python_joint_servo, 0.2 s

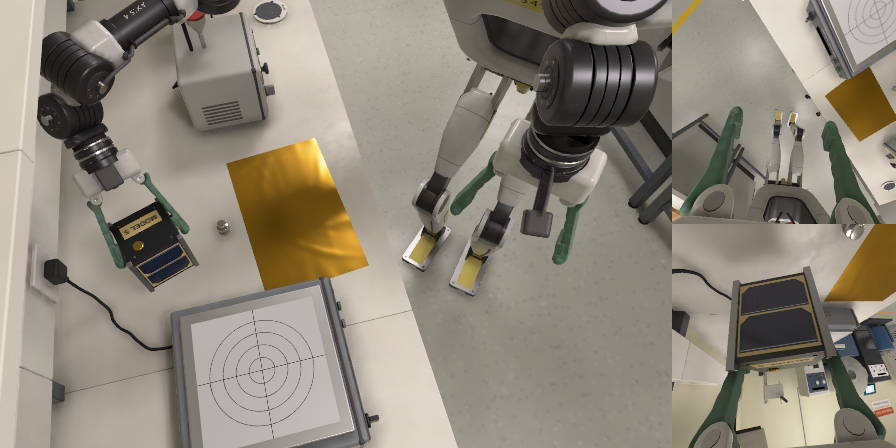R joints 125 36 -108 34 -57 54 40, 792 -401 174, 29 64 -71, -91 42 0, 104. L joints 166 7 -117 77 -84 49 151, 581 116 384, 0 0 -100, 0 -100 0, 124. Torso joints 432. Camera 961 98 951, -41 -27 -87, -52 85 -2
right.servo_j([2.178, 0.635, -1.890, 0.601, -1.003, 0.947, 0.692])
right.gripper.move(0.104)
left.servo_j([2.891, 0.116, -2.046, 1.342, -1.461, 0.857, 2.644])
left.gripper.move(0.124)
torso.move(0.432)

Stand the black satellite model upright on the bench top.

right.servo_j([2.111, 0.638, -1.876, 0.584, -0.959, 0.940, 0.674])
right.gripper.move(0.094)
left.servo_j([2.892, 0.121, -2.043, 1.349, -1.461, 0.855, 2.648])
